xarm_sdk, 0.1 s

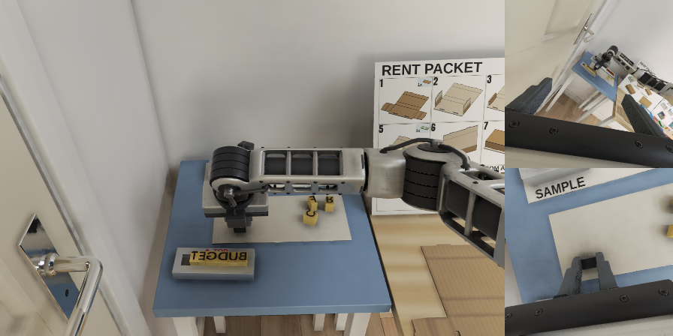R 386 -596 32, 2 -35 -94, -100 -4 0, 23. L 413 57 307, 16 -94 -29, -89 -27 37, 110. Camera 317 -48 648, 5 -75 -66, -100 -4 -4
right.set_servo_cartesian([385.6, -595.6, 32.4, -179.8, -20.7, -87.8])
right.set_gripper_position(177)
left.set_servo_cartesian([413.0, 57.1, 307.4, 128.2, -62.0, -25.1])
left.set_gripper_position(850)

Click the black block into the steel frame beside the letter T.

right.set_servo_cartesian([385.6, -595.5, 43.4, -179.8, -20.7, -87.8])
right.set_gripper_position(117)
left.set_servo_cartesian([413.1, 57.1, 307.1, 128.2, -62.0, -25.1])
